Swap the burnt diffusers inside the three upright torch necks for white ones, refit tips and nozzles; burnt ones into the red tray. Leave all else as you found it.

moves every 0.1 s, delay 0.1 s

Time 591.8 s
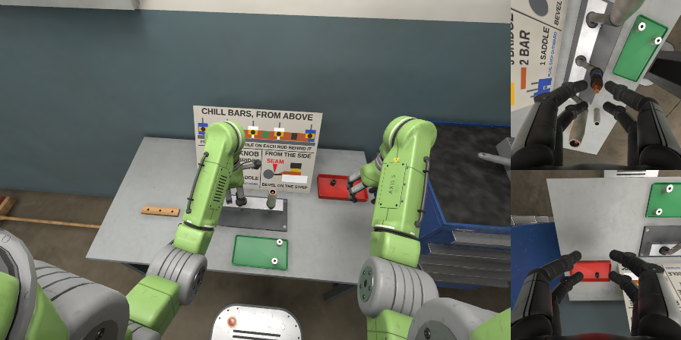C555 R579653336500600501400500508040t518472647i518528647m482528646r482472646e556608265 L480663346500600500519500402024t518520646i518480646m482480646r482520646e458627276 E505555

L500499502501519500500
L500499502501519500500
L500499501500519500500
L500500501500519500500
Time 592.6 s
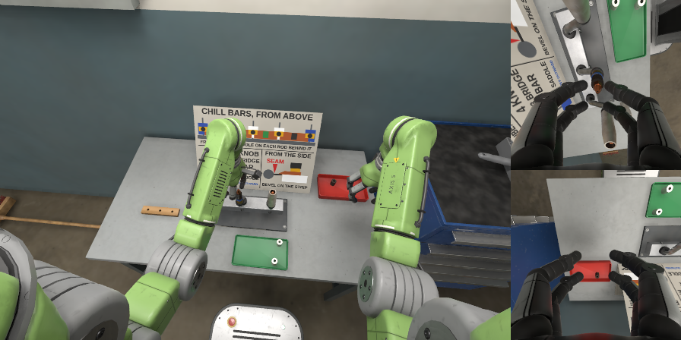C555 R579653336500600501400500508040t518472647i518528647m482528646r482472646e556608265 L481663348500600500462500408024t518520646i518480646m482480646r482520646e459624278 E505555

L501499501500519499500
L500499501500519500500
L501499500500519500500
L502499501501519500500
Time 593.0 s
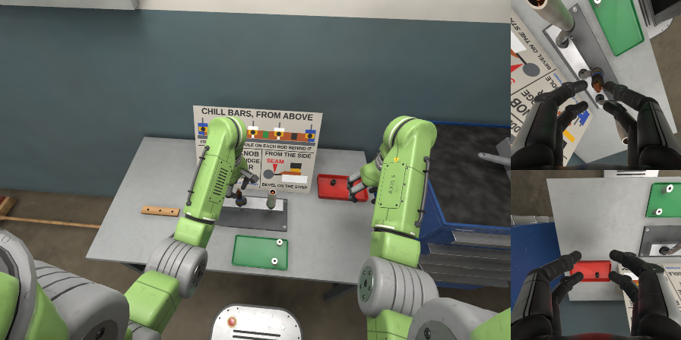C555 R579653336500600501400500508040t518472647i518528647m482528646r482472646e556608265 L482663349500600499437500423024t518520646i518480646m482480646r482520646e459623279 E505555

L502500501500519500500
L502500501500518500500
L502499501500518500500
L502499501500519500500
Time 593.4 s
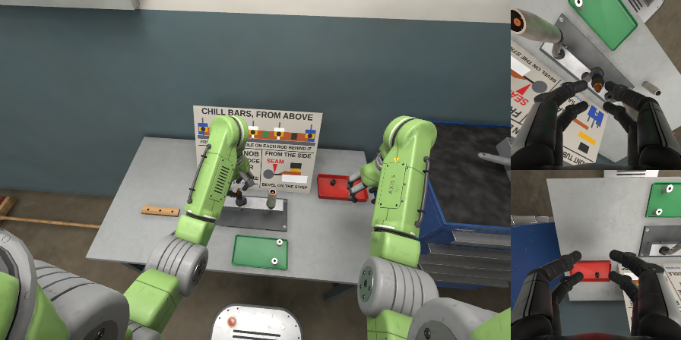C555 R579653336500600501400500508040t518472647i518528647m482528646r482472646e556608265 L483663350500600499417500444024t518520646i518480646m482480646r482520646e460621279 E505555

L502499500500519500500
L502499500501519500500
L503499500501519500500
L503499499500519500500
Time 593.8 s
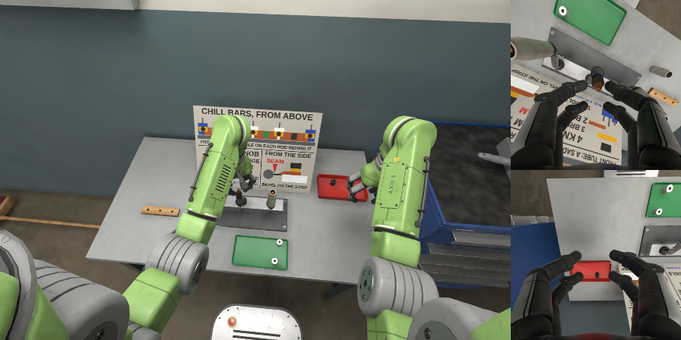C555 R579653336500600501400500508040t518472647i518528647m482528646r482472646e556608265 L484663351500600500405500470024t518520646i518480646m482480646r482520646e460620280 E505555

L503499499500519500500
L503500499500519500500
L502499499500518500500
L502499498500518500500
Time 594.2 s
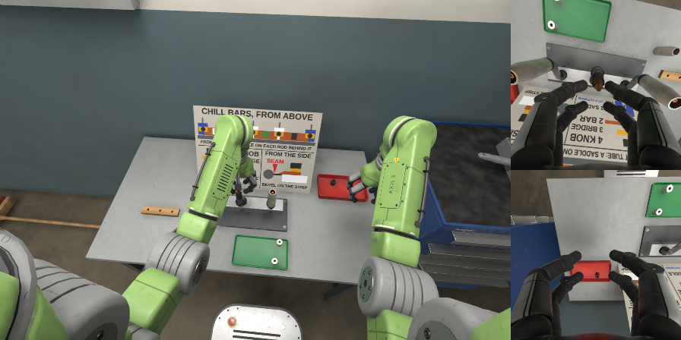C555 R579653336500600501400500508040t518472647i518528647m482528646r482472646e556608265 L486663351500600500400500499024t518520646i518480646m482480646r482520646e461619280 E505555

L502500498500519500500
L502500498500519500500
L502500498500519500500
L502500498500519499500
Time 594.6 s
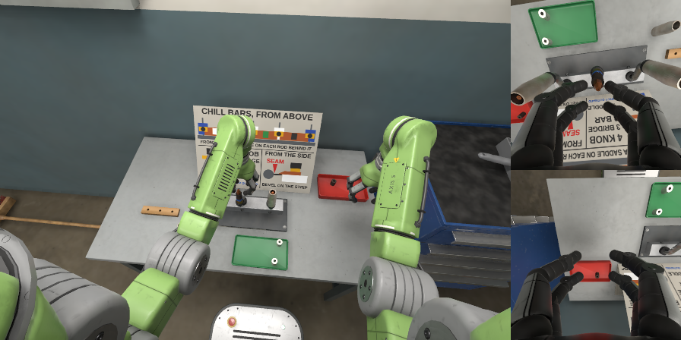C555 R579653336500600501400500508040t518472647i518528647m482528646r482472646e556608265 L487663350499600500404500527024t518520646i518480646m482480646r482520646e461618280 E505555

L502499498500519499500
L502499497500518500500
L502499497500518500500
L502499497500519500500
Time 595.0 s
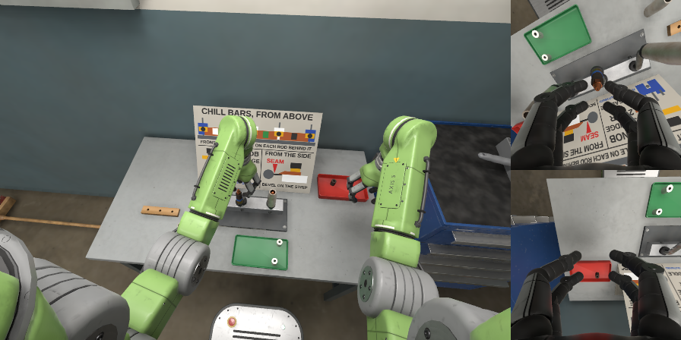C555 R579653336500600501400500508040t518472647i518528647m482528646r482472646e556608265 L488663350500600499416500554024t518520646i518480646m482480646r482520646e461617279 E505555

L502500497500519500500
L502500497500519500500
L501499497501519500500
L501499496500519500500
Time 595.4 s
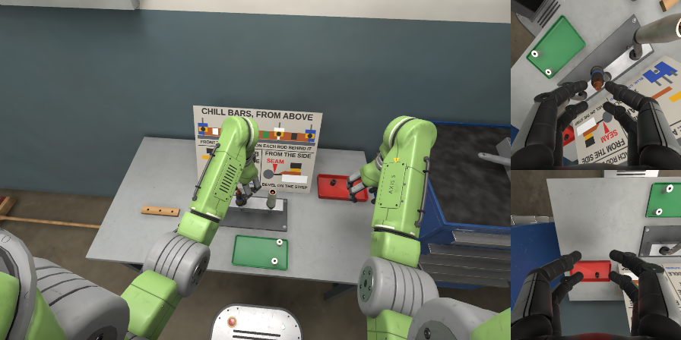C555 R579653336500600501400500508040t518472647i518528647m482528646r482472646e556608265 L489663349500600499435500576024t518520646i518480646m482480646r482520646e461615279 E505555

L501500496500518500500
L500500496500518500500
L500500496500519500500
L500499496500519500500
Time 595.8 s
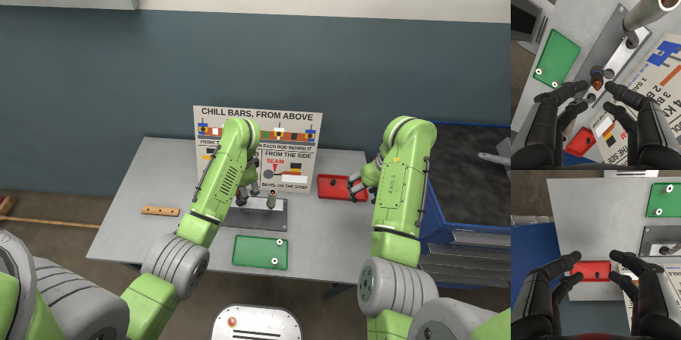C555 R579653336500600501400500508040t518472647i518528647m482528646r482472646e556608265 L490663348499600500459500591024t518520646i518480646m482480646r482520646e461614277 E505555

L500499496500519500500
L500499496500519500500
L499499495500519500500
L499499495500519500500
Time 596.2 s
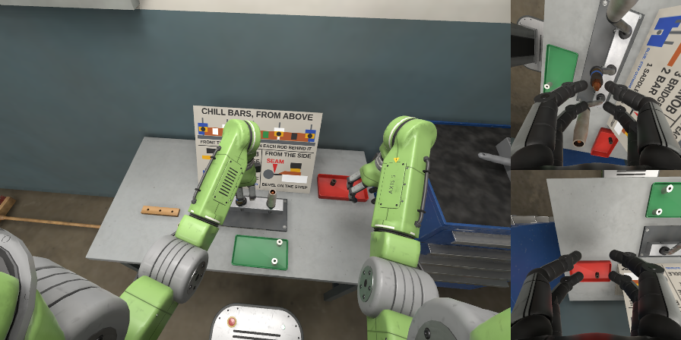C555 R579653336500600501400500508040t518472647i518528647m482528646r482472646e556608265 L490663346499600500487500599024t518520646i518480646m482480646r482520646e461613276 E505555

L499499496500518500500
L499500496500518500500
L499499496500519499500
L499499496500519499500
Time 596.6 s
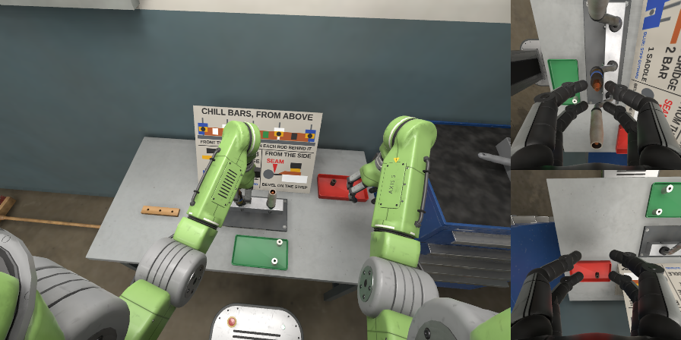C555 R579653336500600501400500508040t518472647i518528647m482528646r482472646e556608265 L490663345499600500515500599024t518520646i518480646m482480646r482520646e460612275 E505555

L498499497500519500500
L498500497500519500500
L498500496500519500500
L498500496500519500500e499503498
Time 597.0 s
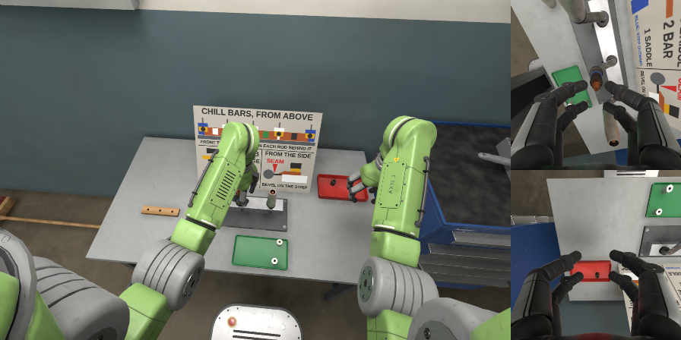C555 R579653336500600501400500508040t518472647i518528647m482528646r482472646e556608265 L489663344500600500543500590024t518520646i518480646m482480646r482520646e460611273 E505555

L498500496500519500500
L497499497500518500500
Re500499501 L497499497500518500500e499504498
L497500497500519500500
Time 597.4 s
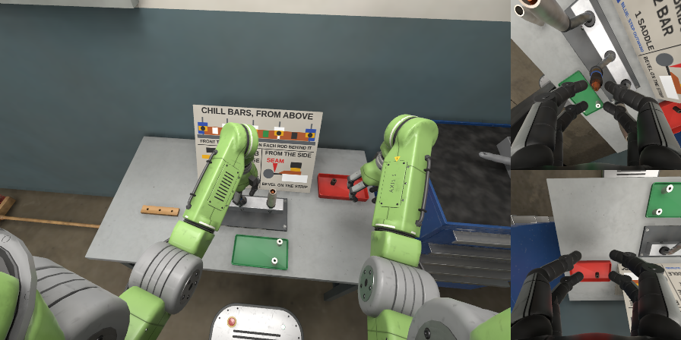C555 R579652336500600501400500508040t518472647i518528647m482528646r482472646e556607265 L488662342500600500567500574024t518520646i518480646m482480646r482520646e459610272 E505555

L497500497500519500500
L497499498500519500500
L496500498500519500500
L496499498500519500500
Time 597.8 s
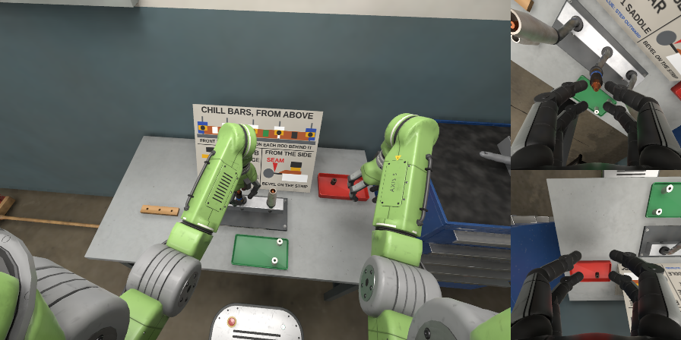C555 R579651336500600501400500508040t518472647i518528647m482528646r482472646e556607265 L487661342500600500586500552024t518520646i518480646m482480646r482520646e459610271 E505555

L497499497500519500500
L497499498501518500500
L496500498500518500500
L496500498500519500500
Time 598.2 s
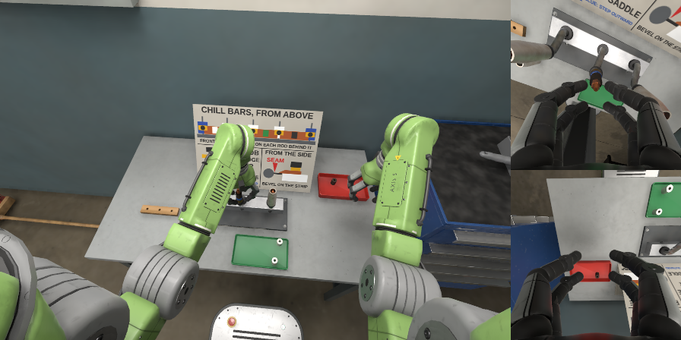C555 R579651336500600501400500508040t518472647i518528647m482528646r482472646e556607265 L486661341499600500597500525024t518520646i518480646m482480646r482520646e458609270 E505555

L497499499500519500500
L496500499500519500500
L496499499500519500500
L497500499500517500500
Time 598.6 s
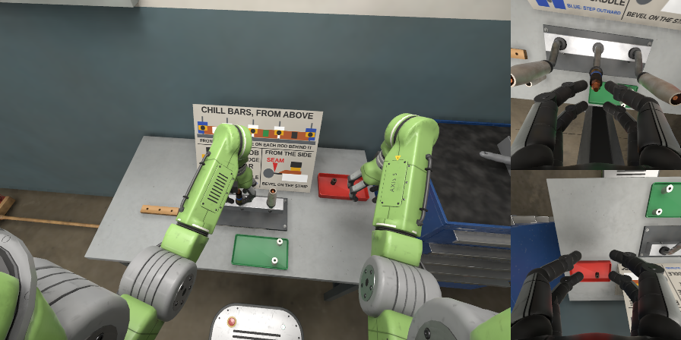C555 R579651336500600501400500508040t518472647i518528647m482528646r482472646e556607265 L484661341500600500600500496024t518520646i518480646m482480646r482520646e457608269 E505555

L498500500500513500500
L498499500500508499500
hold
hold
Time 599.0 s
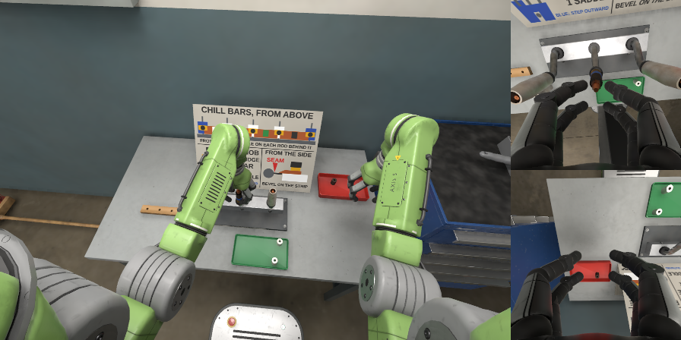C555 R579651336500600501400500508040t518472647i518528647m482528646r482472646e556607265 L484661341500600500597500476024t518520646i518480646m482480646r482520646e457607269 E505555

hold
hold
Lt500498500i500502500m500502500r500498500
Re500499501 L499500499t500499500e501506501
Re500498501 Lt500495499i500508498m500508498r500493498e501508501
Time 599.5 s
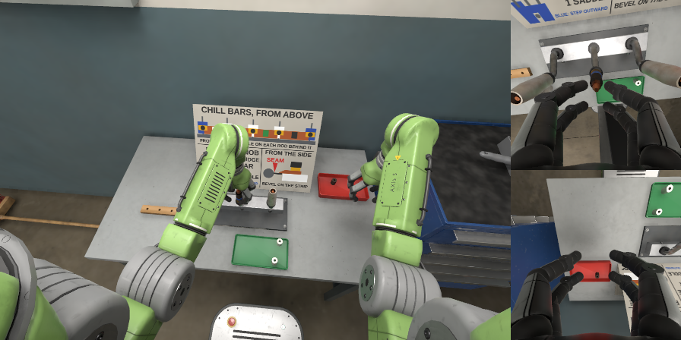C555 R579651336500600501400500508040t518472647i518528647m482528646r482472646e556607265 L483661341500600500597500476022t518519646i518481646m482481646r482519646e457607269 E505555

L500500499t500497500i500503500m500503500r500498500
Lt500497500i500505499m500505499r500495499
Lt500500501i500499501m500499501r500501501
Lt500498499i500503499m500503499r500497499
Lt500494498i500509497m500509497r500492497
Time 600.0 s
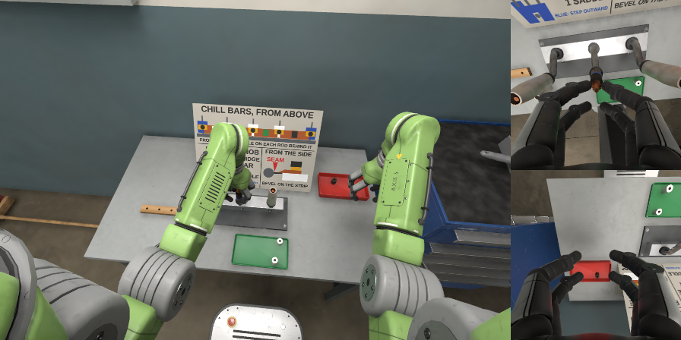C555 R579650336500600501400500508040t518472647i518528647m482528646r482472646e556605265 L483661341500600500597500476014t518515646i518486646m482486646r482514646e457608269 E505555

Lt500490496i500515494m500515494r500486494
Lt500491496i500515494r500488495
Lt500490496m500508497r500492497
hold
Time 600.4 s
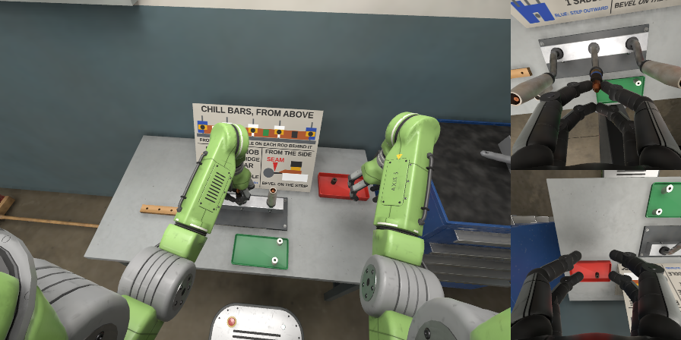C555 R579650336500600501400500508040t518472647i518528647m482528646r482472646e556605265 L483661341500600500597500476009t518513645i518488645m482495643r482507643e457608269 E505555

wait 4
L500499499500496500500
L501499499500491500500
L502499499501486500500
L502499499501483500500
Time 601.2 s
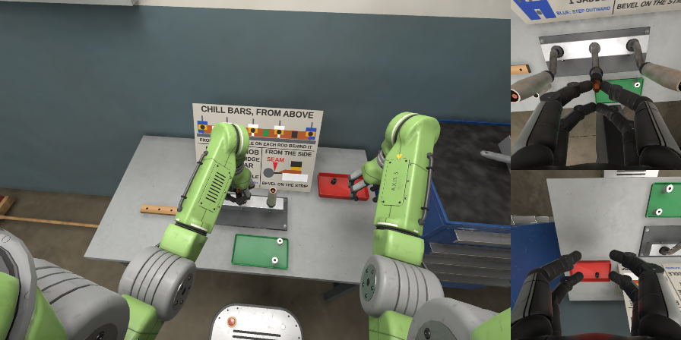C555 R579650336500600501400500508040t518472647i518528647m482528646r482472646e556605265 L484661341500600500598500482009t518513645i518488645m482495643r482507643e457608270 E505555

L502499499500482500500
L503499500500481500500
L503500500500481500500
L502499500500481500500
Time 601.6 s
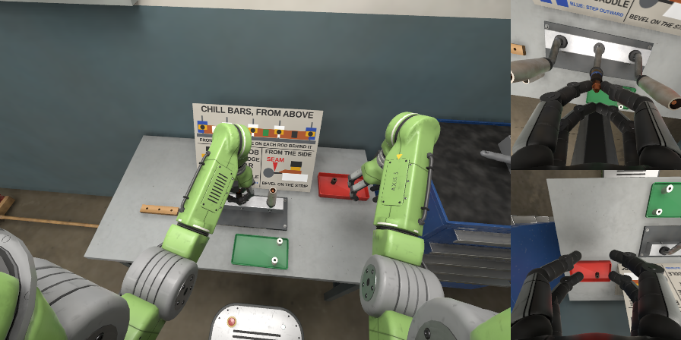C555 R579650336500600501400500508040t518472647i518528647m482528646r482472646e556605265 L485661341500600500600500509009t518513645i518488645m482495643r482507643e458610270 E505555

L502499500500481500500
L502500500500481500500
L502499500500481500500
L502499500500481500500
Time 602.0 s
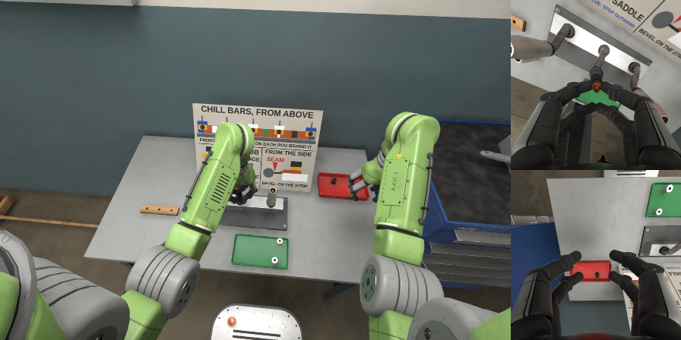C555 R579650336500600501400500508040t518472647i518528647m482528646r482472646e556605265 L486661341500600500593500538009t518513645i518488645m482495643r482507643e458611271 E505555

L502499501500481500500
L501499501500481500500
L502499501500481500500
L502499501501481500500
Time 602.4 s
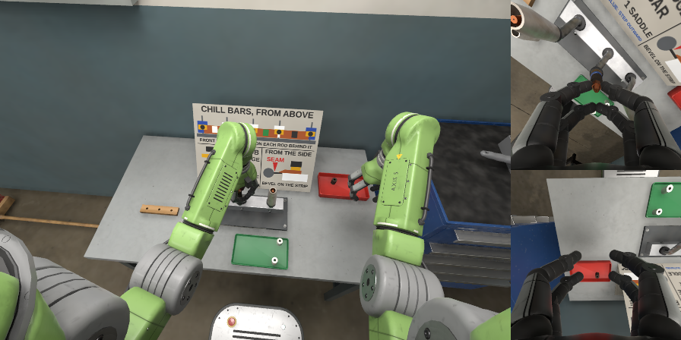C555 R579650336500600501400500508040t518472647i518528647m482528646r482472646e556605265 L488661342500600500578500563009t518513645i518488645m482495643r482507643e459613272 E505555

L501499501501481500500
L501499502500481500500
L501499502500482500500
L501499502500482500500
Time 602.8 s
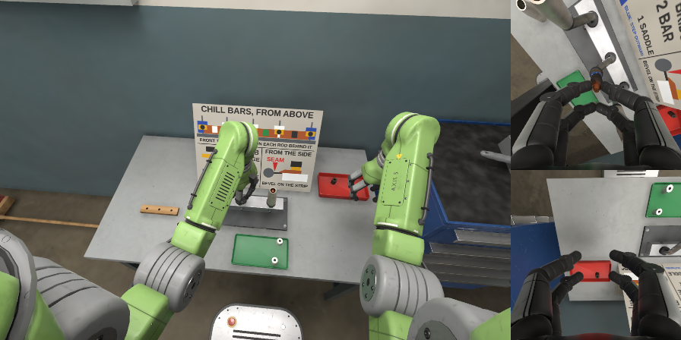C555 R579650336500600501400500508040t518472647i518528647m482528646r482472646e556605265 L489661343500600500556500583009t518513645i518488645m482495643r482507643e460614273 E505555

L501499501500481500500
L500499502500481500500
L500499502500481500500
L500499502500481500500
